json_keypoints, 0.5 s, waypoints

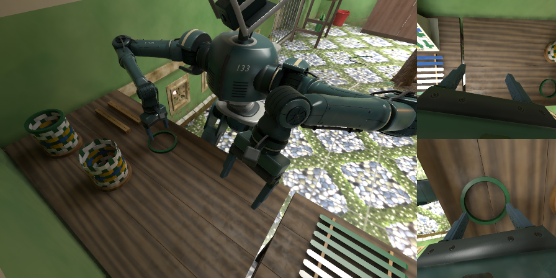R 322 -218 75, 0 10 -100, 100 -1 0, 84. L 487 268 322, 38 -10 -92, -25 -97 0, 90. Base. Camera 718 337 732, -56 -39 -74, -59 81 2
{"right": {"points": [321.4, -229.1, 194.0, 269.8, -216.9, 74.5, 373.7, -218.3, 74.6]}, "left": {"points": [441.5, 279.8, 432.4, 473.6, 215.3, 321.9, 500.6, 321.5, 322.1]}, "base": [0.0, 0.0, 0.000]}

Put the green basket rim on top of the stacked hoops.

{"right": {"points": [318.4, -227.9, 174.5, 266.4, -215.8, 55.1, 370.4, -216.7, 55.0]}, "left": {"points": [442.3, 280.7, 432.6, 473.5, 215.5, 322.3, 501.1, 321.5, 321.8]}, "base": [-0.1, 0.0, 0.000]}
